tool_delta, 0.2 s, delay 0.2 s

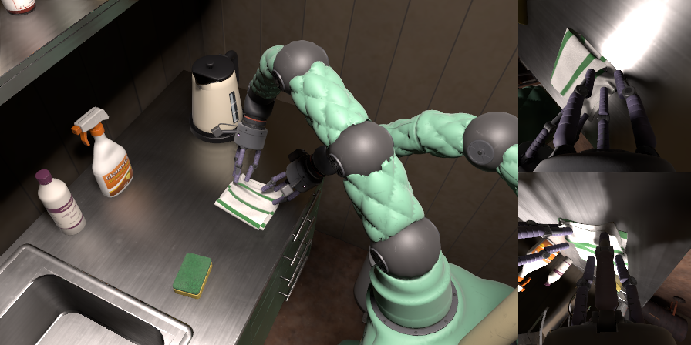R 43 919 692, -64 76 7, 76 64 -8, 42. L -48 920 752, -25 82 -52, -60 29 75, 34. Camera 1857, 0 77 64, 100 0 0

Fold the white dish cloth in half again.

R498477423500500500555 L521487425500500500556
